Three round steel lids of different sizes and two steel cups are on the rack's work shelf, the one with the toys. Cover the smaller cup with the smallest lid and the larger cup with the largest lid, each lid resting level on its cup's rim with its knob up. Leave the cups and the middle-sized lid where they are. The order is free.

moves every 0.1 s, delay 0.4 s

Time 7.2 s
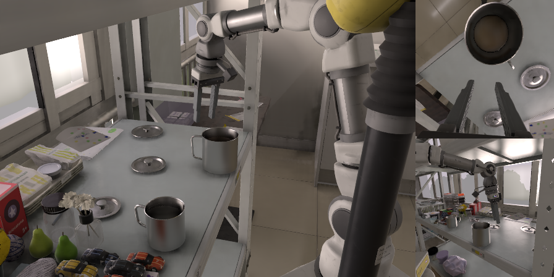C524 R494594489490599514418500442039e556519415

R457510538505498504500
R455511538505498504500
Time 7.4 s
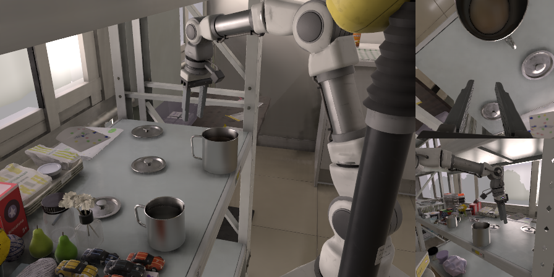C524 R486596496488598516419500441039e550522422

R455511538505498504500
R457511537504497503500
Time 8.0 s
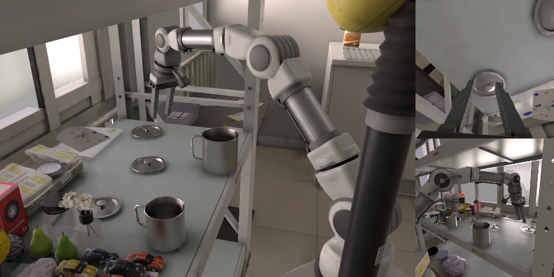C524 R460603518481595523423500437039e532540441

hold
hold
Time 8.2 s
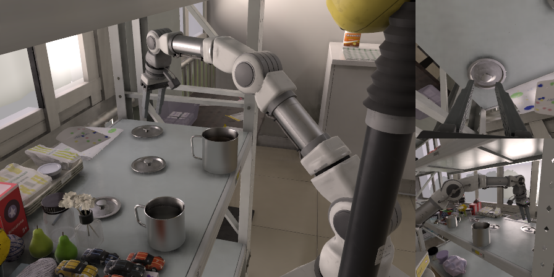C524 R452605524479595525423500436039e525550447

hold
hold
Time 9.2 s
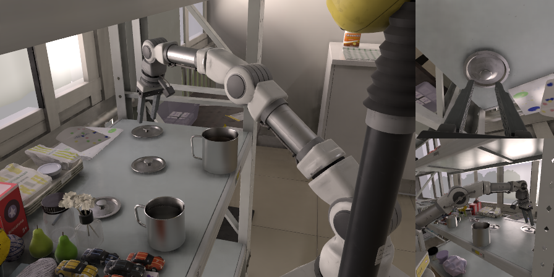C524 R449612528478594527424501435039e521558450

hold
R500500500500500500461
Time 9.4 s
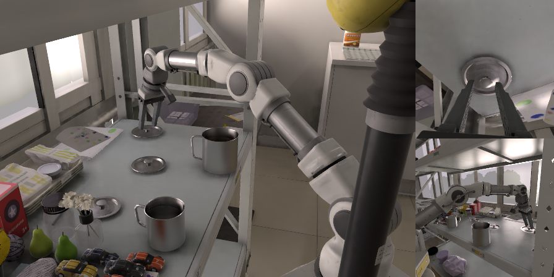C524 R449617527477594527424500435039e522556450

hold
hold
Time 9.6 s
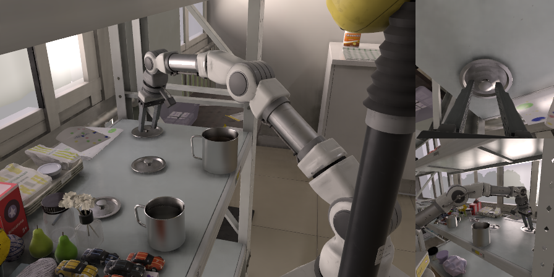C524 R449618527477594527424500435039e522556450

hold
R500497499
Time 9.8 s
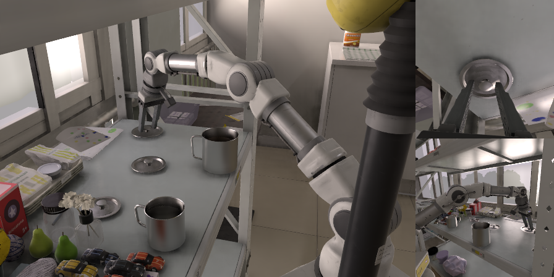C524 R449618528477594527424500435039e522556450

R500492499
R503485497500498500500
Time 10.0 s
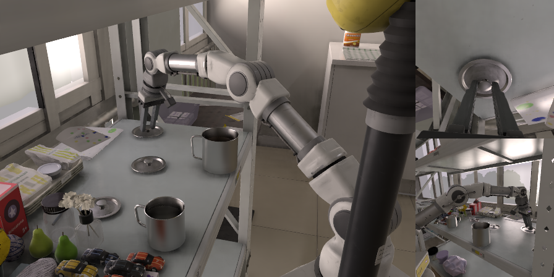C524 R449618528477594527424500435025e522556450

R508480493500495500500
R516478487500491500500
R524479480500488500500
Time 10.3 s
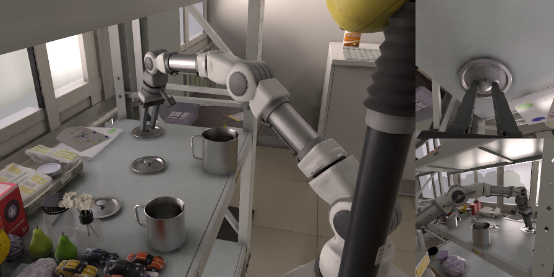C524 R449618527477594527424500435025e522556450

R529483476499485500500
R530485474499484499500
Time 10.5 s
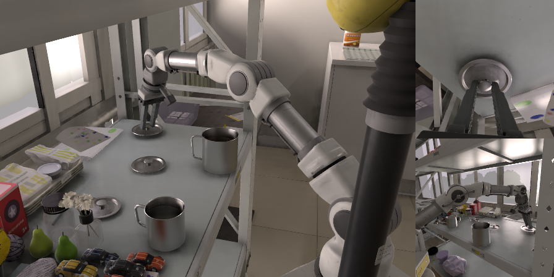C524 R449616527477594527424500435025e523556449

R526487478499486499500
R519490483500490500500
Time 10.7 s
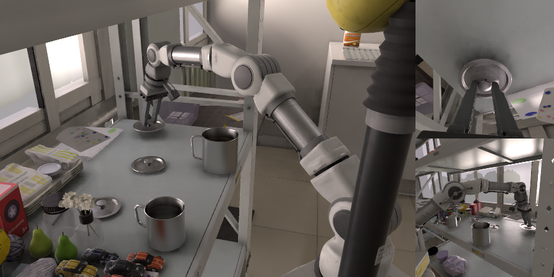C524 R452611525475594525428500431025e526551448

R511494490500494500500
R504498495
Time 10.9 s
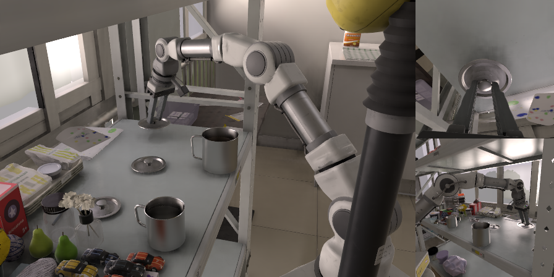C524 R458608521473593523435500424025e533543445

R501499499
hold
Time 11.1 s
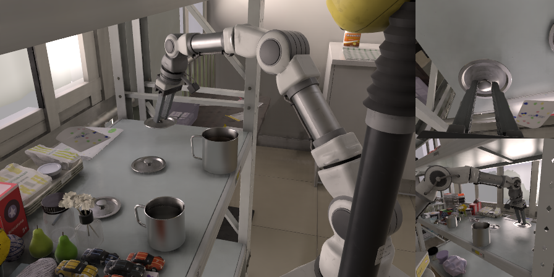C524 R463605516471594520443500418025e538537442

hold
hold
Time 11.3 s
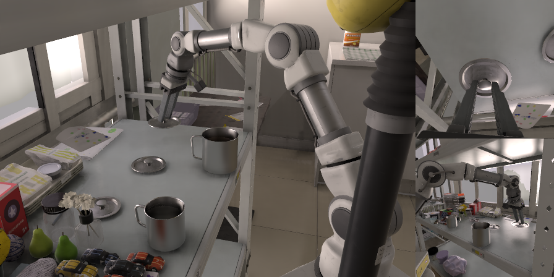C524 R466604514470594519447500415018e542535440

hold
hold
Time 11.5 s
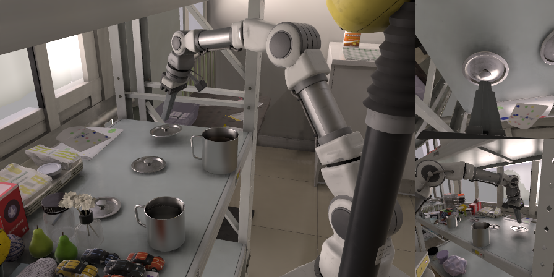C524 R466604513470594519448500415000e542535440

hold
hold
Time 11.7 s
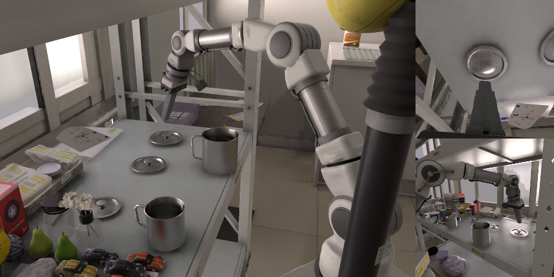C524 R466603513470594519447500415000e542535440

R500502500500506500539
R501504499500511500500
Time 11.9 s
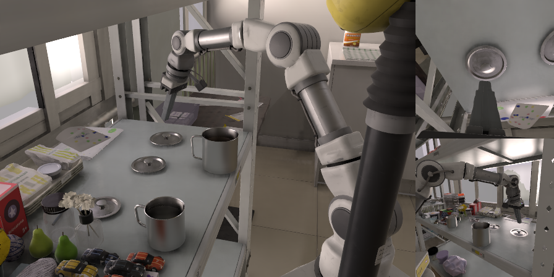C524 R466604514470594519447500415000e542535440

R501504499500515500500
R501504499499516500500
R500503500500516500500
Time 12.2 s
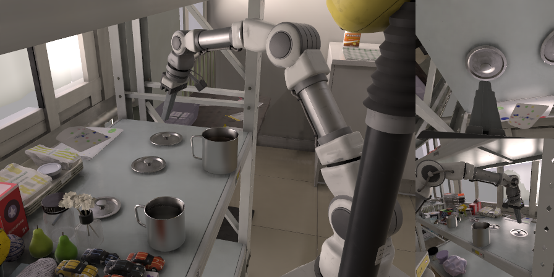C524 R466604514470594518447500415000e542535440

R500503500500514500500
R500502499500509500500
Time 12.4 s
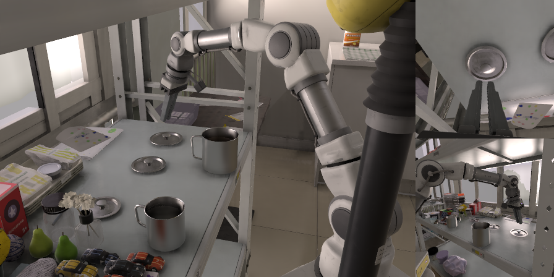C524 R466604513472594521442500419016e541534439

hold
hold
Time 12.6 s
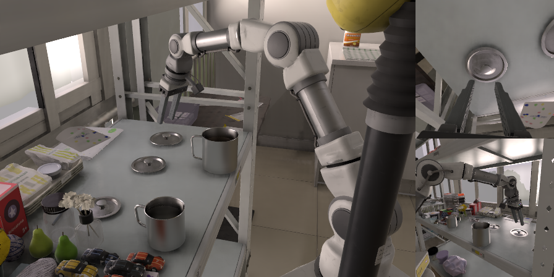C524 R466605513474594523433500426039e540534438

hold
R500506500
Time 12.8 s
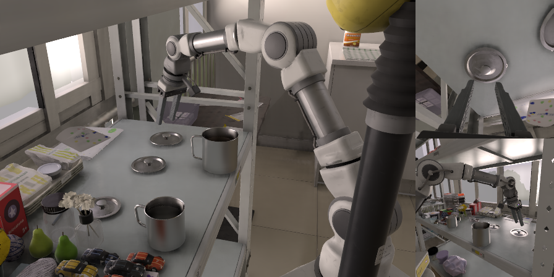C524 R466606513476594526426500433039e538534436

R500514501
R500524501500500499500
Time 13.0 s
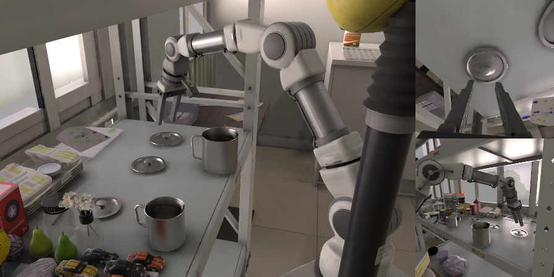C524 R466606513477594526424500435039e538534436

R501527502
R501524500
